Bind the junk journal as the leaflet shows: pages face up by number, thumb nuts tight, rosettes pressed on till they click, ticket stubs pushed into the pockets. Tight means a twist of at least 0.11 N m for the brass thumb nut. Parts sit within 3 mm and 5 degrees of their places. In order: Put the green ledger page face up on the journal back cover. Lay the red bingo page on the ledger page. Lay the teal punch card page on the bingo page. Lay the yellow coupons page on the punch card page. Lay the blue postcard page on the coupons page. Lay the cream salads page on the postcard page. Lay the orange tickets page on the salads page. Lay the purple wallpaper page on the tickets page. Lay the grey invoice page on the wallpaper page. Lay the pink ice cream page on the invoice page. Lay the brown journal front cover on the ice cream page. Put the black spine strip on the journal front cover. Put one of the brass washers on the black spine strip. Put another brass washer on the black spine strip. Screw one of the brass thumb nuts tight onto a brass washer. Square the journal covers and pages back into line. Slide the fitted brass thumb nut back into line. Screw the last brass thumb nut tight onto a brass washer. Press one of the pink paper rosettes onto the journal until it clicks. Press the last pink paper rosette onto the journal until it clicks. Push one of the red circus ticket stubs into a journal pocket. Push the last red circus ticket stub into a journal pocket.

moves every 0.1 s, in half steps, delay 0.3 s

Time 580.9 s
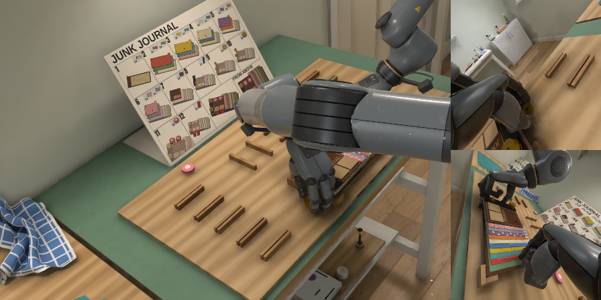C537 R551684494484599497402484490000t523541581i524548624m506543575r487540567e636583540 L520688447498600502457497590025t517475624i525434625m506432625r487460566e522602395

Lt501488497i499507499m500506498r500499498
Lt500494499i500503500m500503499r500499500
Lt501487497i500506498m500507498r500500499
Lt502480494i499509497m500510496r500500497
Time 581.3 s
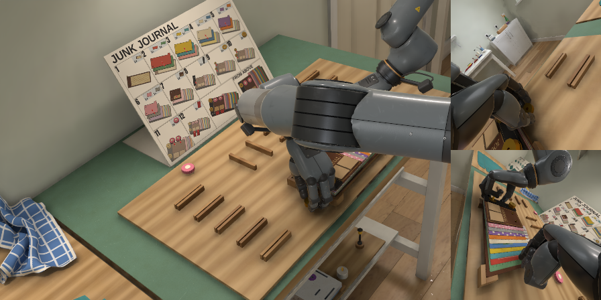C537 R551684494484599497402484490000t523541581i524548624m506543575r487540567e636583540 L520688447498600502457497590022t517473624i525435625m506435625r487460566e522602395

Li499510497r500500497
Lt502481495i499509498m500509497r500500497
Lt502482495r500500497
hold
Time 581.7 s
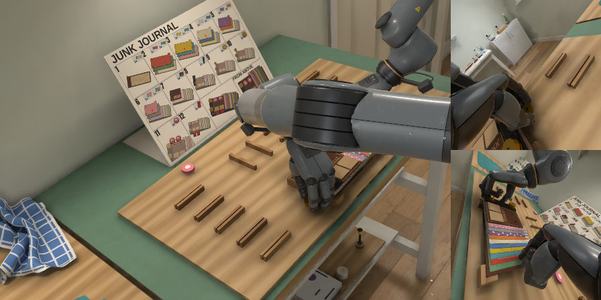C537 R551684494484599497402484490000t523541581i524548624m506543575r487540567e636583540 L520688447498600502457497590021t516472624i525435625m506435625r487460564e522602395

Lt502483496i499508498r500500497
L500500500t502485496i499507498m500508497r500499497
L500498500t501486497m500507497
L500494500t501487497r500499498
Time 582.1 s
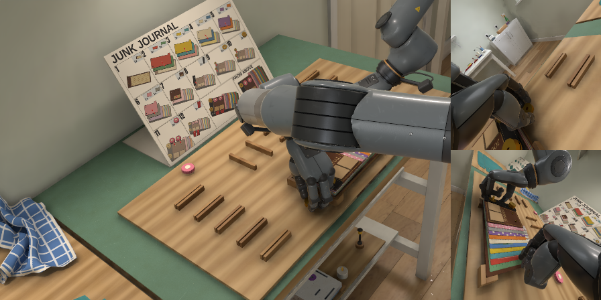C537 R551684494484599497402484490000t523541581i524548624m506543575r487540567e636583540 L520688447498600502457497590021t516472624i525435625m506435625r487459560e522602395

L500490500t501488497i500506498m500506498r500499499
L500484500t501488497r500499499
L500476500
L500470500
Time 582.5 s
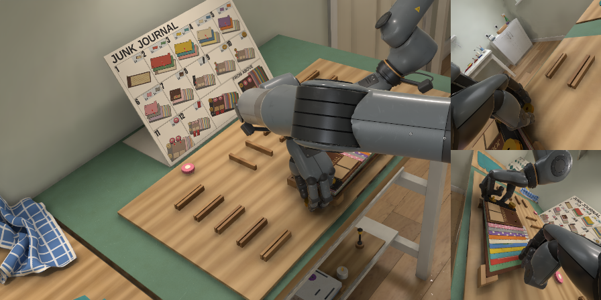C537 R551684494484599497402484490000t523541581i524548624m506543575r487540567e636583540 L520687447498600502457497590021t516473624i525435625m506436625r487458557e522601395

L500466500t502487497
L500464500t502486496i499507498m500507497
L500462500500498500500e504478495
L500468500500494500500
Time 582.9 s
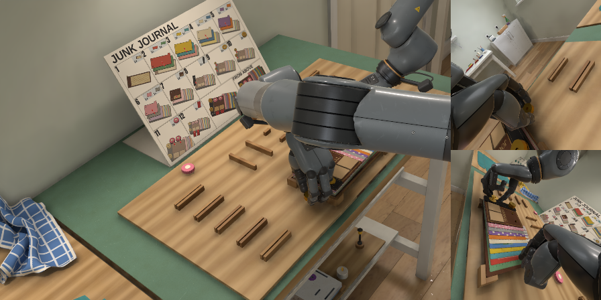C537 R551684494484599497402484490000t523541581i524548624m506543575r487540567e636583540 L520680447498600502457497590021t516473624i525435625m506435625r486457557e522598393

Ri500497498 L501474502499488498500t502484496m500508497
L503484501499478498500t502482495i499509498m500509497
Ri500497498 L504490502500472500500t502480494
Ri500497498 L504496502500468500500
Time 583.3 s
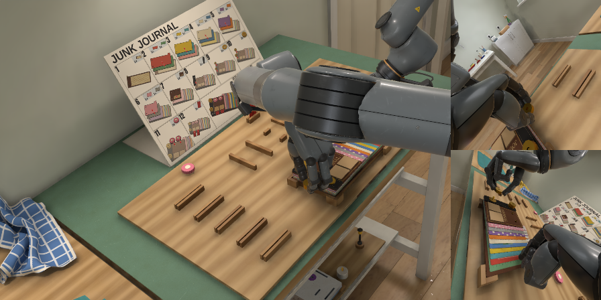C537 R551684494484599497402484490000t523541581i524548624m506543575r487540567e635583540 L520674447498600502454497589021t516473624i525435625m506436625r486457557e523595392

Ri500498499 L505498504500464500500t502481495m500509496
L507498503500464500500t502483495
L507498503500464500500t502484496i499508498m500509497
L507498503500464500500m500508497
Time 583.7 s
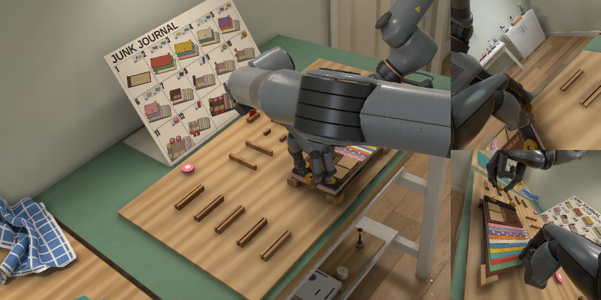C537 R551684494484599497402484490000t523541581i524548624m506543575r487540567e636583540 L521672447498600501436498577021t516472624i525435625m506435625r486457557e522596389

Ri500499499 L504498502500466500500t502485496
Ri500499499 L504498502502466499500e501498480
L507498503502464499500t502486497i499507498
L507498503500464500500
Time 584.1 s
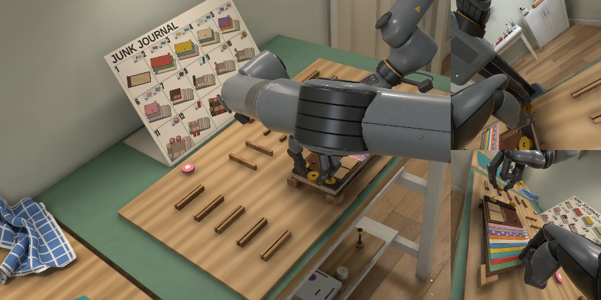C537 R551684494484599497402484490000t523541581i524548624m506543575r487540567e636583540 L522671448497600501417497556021t516472624i525435625m506435625r486457557e522597386

Ri500500499 L507500503500464500500m500507497
L504498502500464500500
L506498501502466499500t501487497
L507498503502466499500i500506498m500506498
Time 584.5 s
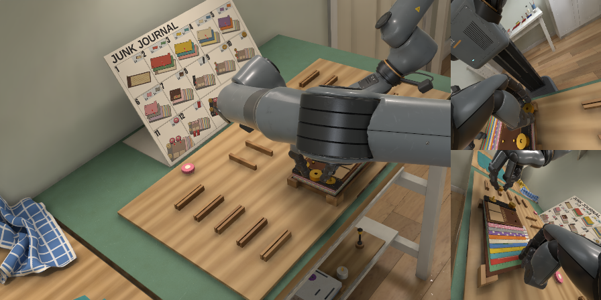C537 R551684494484599497402484490000t523541581i524548624m506543575r487540567e636583540 L523671449497600500404497529021t517473624i525435625m506435625r486457557e522597381

L507500503500464500500t501488497
Ri500501500 L507500503500464500500
L506500501500464500500t501487497
L504500502502464499500t501485496i499507498m500507497
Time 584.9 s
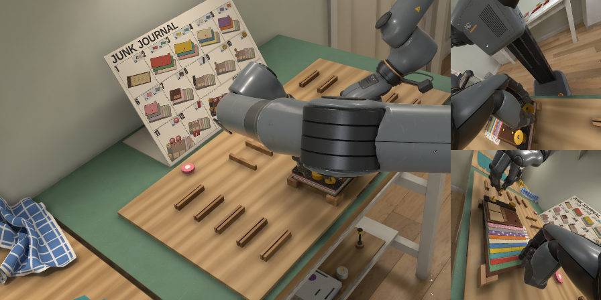C537 R551684494484599497402484490000t523541581i524548624m506543575r487540567e636583540 L524671450497600500400497506021t517473624i525435625m506436625r486457557e523597375

L505500504502466499500e508492473
Ri500501500 L505500504500466500500
L505500504500464500500m500508497
L506502501502464499500t502484496i499508498
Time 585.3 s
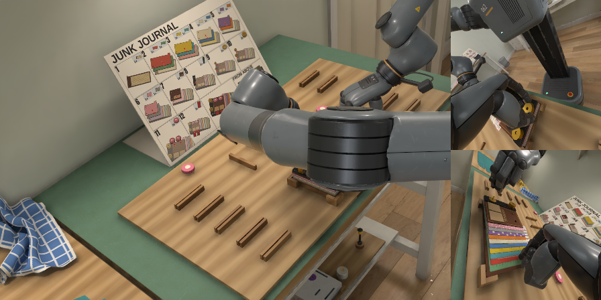C537 R551684494484599497402484490000t523541581i524548624m506543575r487540567e636583540 L525671450498600499403497476021t516473624i525435625m506435625r486457557e524596368

Ri500502500 L506502501502466499500
Ri500502500 L506502501500464500500
L507502503500464500500
L507502503500466500500
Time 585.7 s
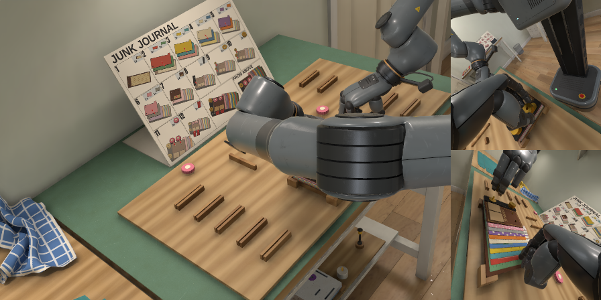C537 R551684494484599497402484490000t523541581i524548624m506543575r487540567e636583540 L526671451498600499411498454021t516473624i525435625m506435625r486457557e526595362

Ri500502500 L507500503500466500500i499507498
Ri500502500 L505500504500464500500t502485496
L505502504500464500500
L505502504502464499500
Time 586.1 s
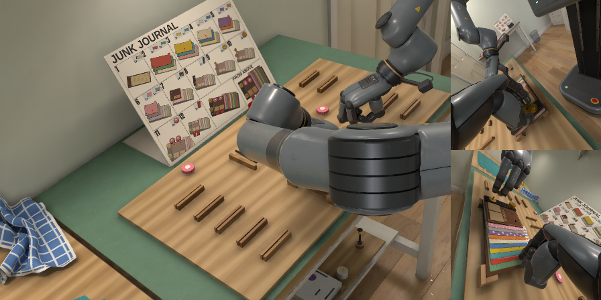C537 R551684494484599497402484490000t523542581i524548624m506543575r487540567e636583540 L527672451499600498429497429021t516473624i525435625m506435625r486457557e529594356

Ri500503500 L506500501503466501500
L506502501500468500500
L506504501500472500500
L504504502500478500500
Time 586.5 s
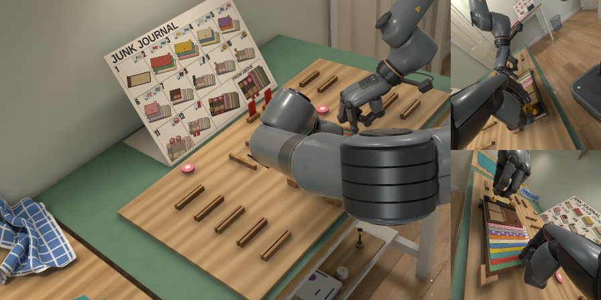C537 R551684494484599497402484490000t523542581i524549624m506543575r487540567e636583540 L528672452500600498448498415021t516473624i525435625m506435625r486457557e531593352

L501504502500486500500
L500504500500494500500
hold
hold
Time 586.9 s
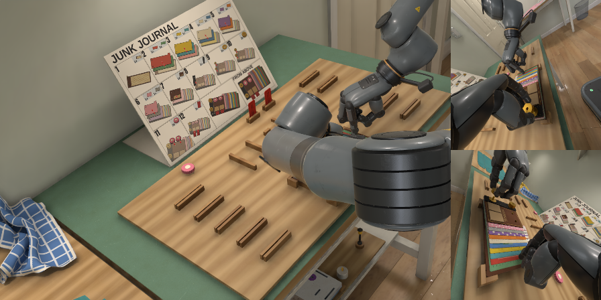C537 R551684494484599497402484490000t523542581i524549624m506543575r487540567e636583540 L529673452500600498466498406021t516473624i525435625m506435625r486457557e533592350

hold
hold
Ri500503500 L498502501
L498504501
L500504500
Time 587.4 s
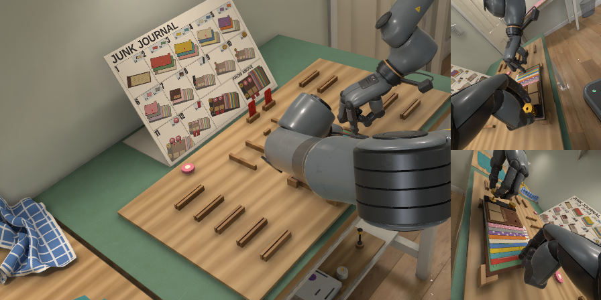C537 R551684494484599497402484490000t523542581i524549624m506543575r487540567e636583540 L529673452500600498467498406021t516473624i525435625m506435625r486457557e533592350

L500504500
L500504500e501494504
L498504501
L498504501
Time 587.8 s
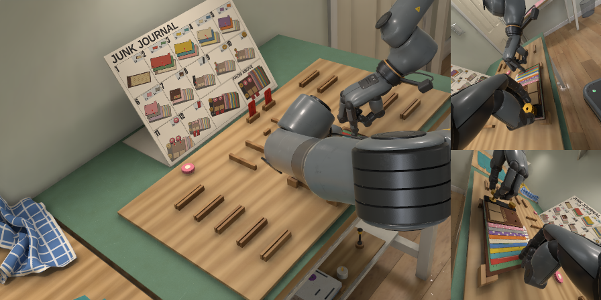C537 R551684494484599497402484490000t523542581i524549624m506543575r487540567e636583540 L529674452500600498467498406021t516473624i525435625m506435625r486457557e533592350

Ri500503500 L500504500
L500504500t502484496
hold
Ri500503500
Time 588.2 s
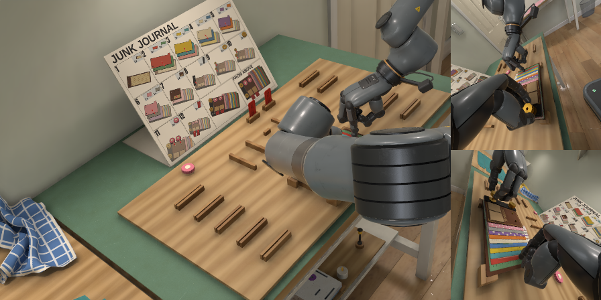C537 R551684494484599497402484490000t523542581i524549624m506543575r487540567e636583540 L529675452500600498467498406021t516473624i525435625m506435625r486457557e533592351

hold
Ri500503500
Ri500503500
Ri500503501
hold
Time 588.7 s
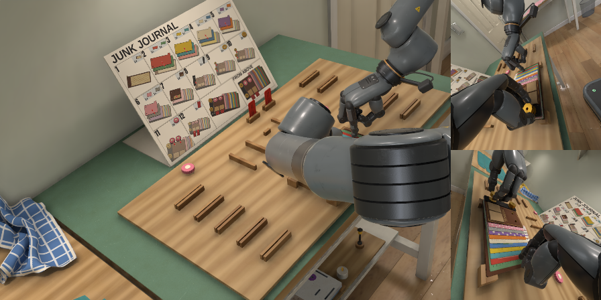C537 R551684494484599497402484490000t523542581i524549624m506543575r487540567e636583540 L529675452500600498467498406021t517473624i525436625m506435625r486457557e533592351

Ri500503500 L500500500500508500500t501485496
Ri500502500 L500500500500518500500
Ri500502500 L500502500500530500500
L500502500500540500500
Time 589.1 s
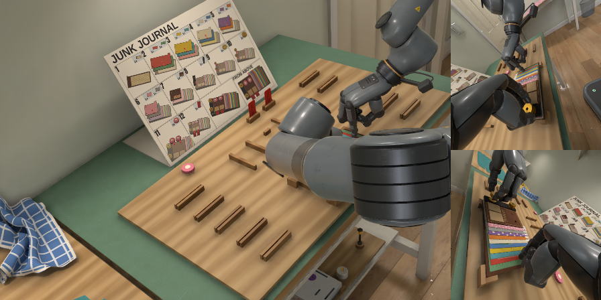C537 R551684494484599497402484490000t523543581i524549625m506543575r487540567e636583540 L529675452500600498465498407021t517473624i525436625m506435625r486457557e532592351

L497502499500550500500
L497500499500558500500
L500500500500562500500
Ri500502500 L500500500500562500500
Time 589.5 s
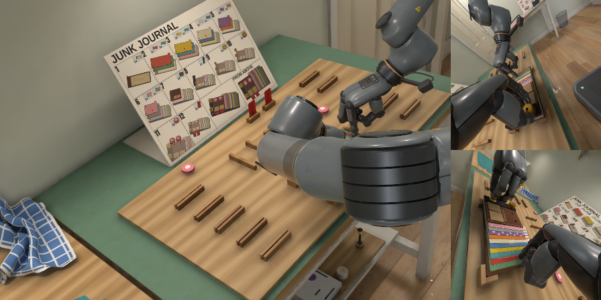C537 R551684494484599497402484490000t523542581i524549625m506543575r487540567e636583540 L529675452499600498439498421020t517473624i525436625m506435625r486457557e529595355

Ri500502500 L498500501498562501500
Ri500502500 L497502499498562501500e482502556
L500500500500562500500
L500500500500562500500
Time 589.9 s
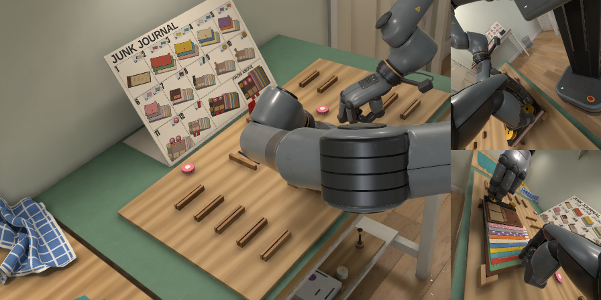C537 R551684494484599497402484490000t523542581i524549625m506543575r487540567e636583540 L530675452498600499410498457020t517473624i525437624m506435625r486457557e525597365

L498500501498562501500
L498500501498564501500
L500500500498564501500m500508497
Ri500501500 L500502500498562501500
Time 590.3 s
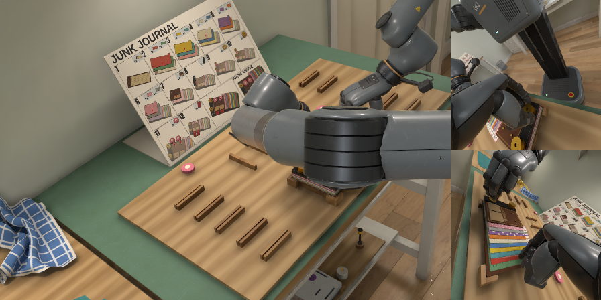C537 R551684494484599497402484490000t523542581i524549625m506543575r487540567e636583540 L530675452497600500400497503020t517472624i525437624m506435625r486457557e522598376

L498502501498562501500e502492549
L498500501500562500500
L501500502500562500500
L501498502498564501500
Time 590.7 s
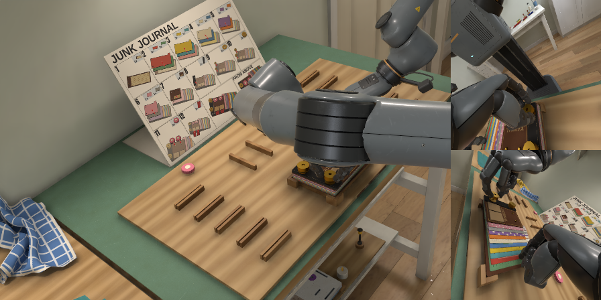C537 R551684494484599497402484490000t523542581i524549624m506543575r487540567e636583540 L530676452498600501413498548020t517473624i525437624m506436625r486457557e522598387

L501498502499564503500
L501500502501562502500
L501500502500554500500
L501500502500544500500e508484519
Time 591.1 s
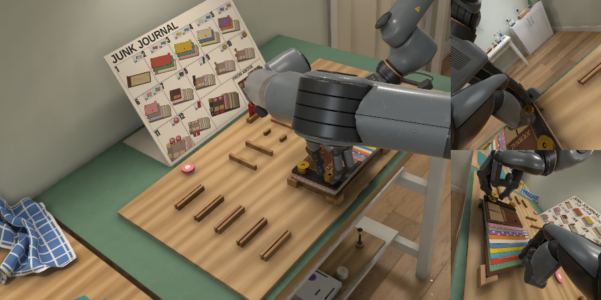C537 R551684494484599497402484490000t523542581i524549624m506543575r487540567e636583540 L531676452498600502445498583020t517472624i525437624m506436625r486457557e523597395

L502500499500534500500
L502500499501524502500
L502500499501512502500
hold
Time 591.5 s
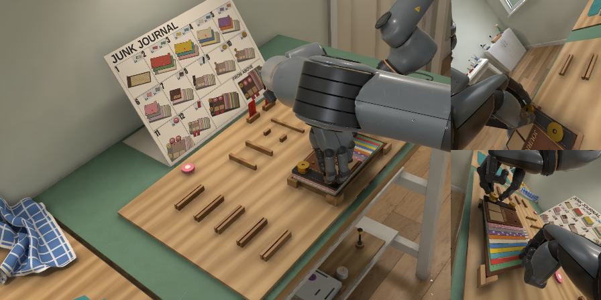C537 R551684494484599497402484490000t523542581i524549624m506543575r487540567e636583540 L531675451499600502476498597019t518472624i525437624m506436625r486457557e524594398

hold
Lt500488497i500503499m500506498
Lt500496499i500498500m500500499r500501504
Lt499505500i501491501m500493500r500501505
Lt499508500i501489501m500491500r500503507
Lr500501507
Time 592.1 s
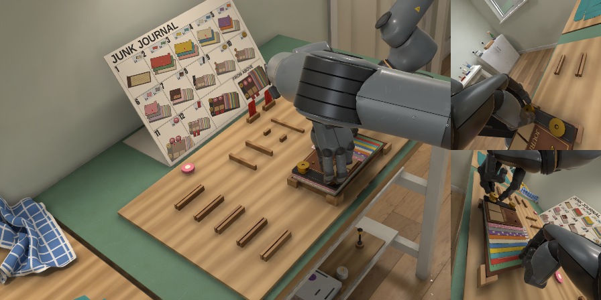C537 R551684494484599497402484490000t523542581i524549624m506543575r487540567e636583540 L531675451499600503481497598019t518472624i525437624m506436625r486457557e524594399

L500502500500500500500
hold
hold
hold
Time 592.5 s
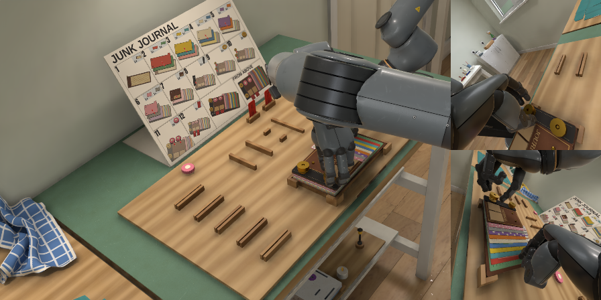C537 R551684494484599497402484490000t523542581i524549625m506543575r487540567e636583540 L531675451499600503481497598036t517479624i526427625m506427625r487460565e524594399

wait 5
L500500500500480500500
L500502500500456500500
Ri500500499 L499502498500430500500
L499502498500410500500
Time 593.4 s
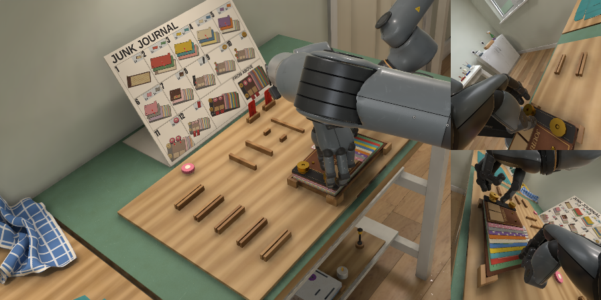C537 R551684494484599497402484490000t523542581i524549625m506543575r487540567e636583540 L531676451499600503476497597037t517480624i526426625m506426625r487459567e524594398

L499502498500402500500
L499502498502400499500e494508441
L502502499502400499500
L502502499502400499500
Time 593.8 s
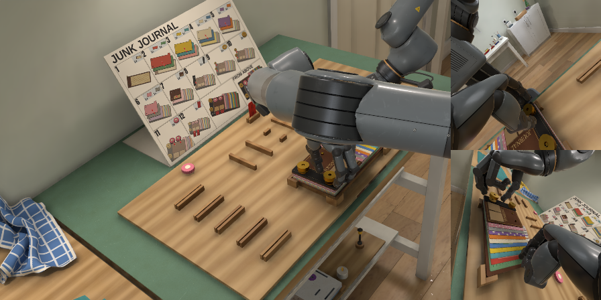C537 R551684494484599497402484490000t523542581i524549624m506543575r487540567e636583540 L531676452497600501424497565037t517480624i526426625m506426625r487459567e522598391

L502500499502402499500
L500500500502400499500
L500502500502400499500e523488416
L500500500502400499500
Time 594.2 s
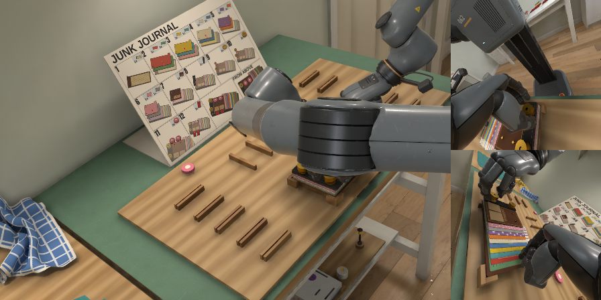C537 R551684494484599497402484490000t523542581i524549624m506543575r487540567e636583540 L530676452497600499401497487037t517480624i526426625m506426625r487459567e522599375

L503498501502400499500
L503498501503404501500
L501498502501422502500
L501498502502444499500
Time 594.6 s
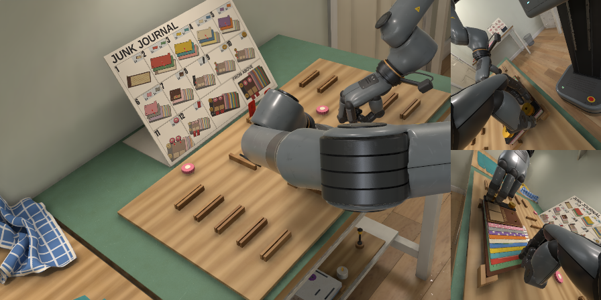C537 R551684494484599497402484490000t523542581i524549624m506543575r487540567e636583540 L529677452499600497430497429037t517480624i526426625m506426625r487459567e528596358

L501500502502470499500
hold
hold
hold
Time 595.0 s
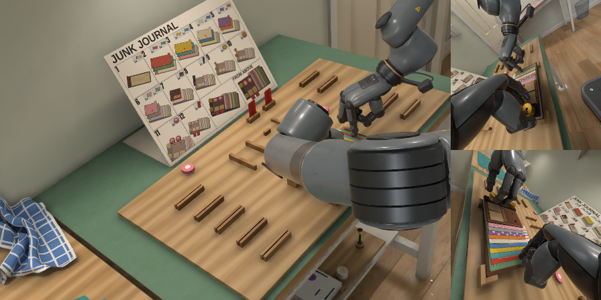C537 R551684494484599497402484490000t523542581i524549624m506543575r487540567e636583540 L529676452500600498467498406037t517480624i526426625m506426625r487459567e532593351

Lt500493500i499507500m500506500
Lm500511500
Lt500493500i499507500m500506500
Lt500495499i499506499m500506499
Lt500498499i500503499m500502499
Lt501491498i500506499m500506498r500500498
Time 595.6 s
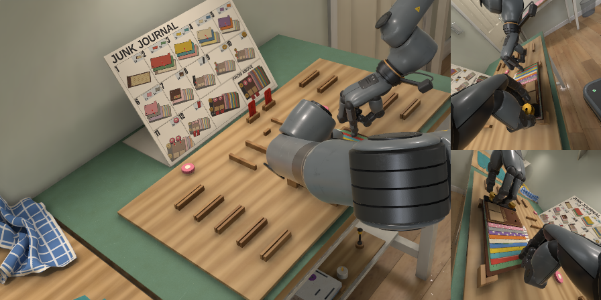C537 R551684494484599497402484490000t523542581i524549624m506543575r487540567e636583540 L529676452500600498467498406025t517474624i525432625m506434625r487459567e532593351

Lt500498500i500501500m500501500r500501500
Lt501492498i500503499m500505498r500500499
Lt501484496i499508498m500509497r500500497
Lt500498500i500501500m500502500r500500501
Lt501491498i500504499m500505498r500500501
Lt502483496i499508498m500508497r500500498
Lt500496500i500501500m500502500r500500501
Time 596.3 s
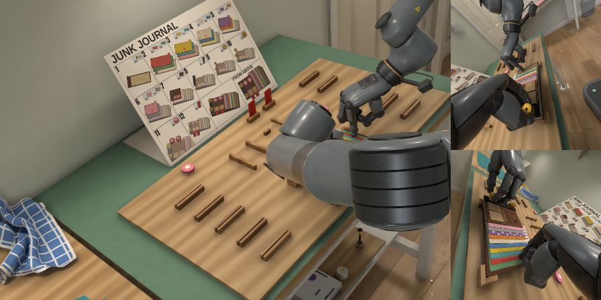C537 R551684494484599497402484490000t523542581i524549624m506543575r487540567e636583540 L529676452500600498467498406021t517473624i525437625m506435625r487460565e532593351

Lt500493498i500503499m500504498r500500501
Lt501486496i500506498m500508497r500500499
Lt502482495i499508497m500510496r500500497
hold
L500500500500504500500t502480494i499509497m500511496r500500497
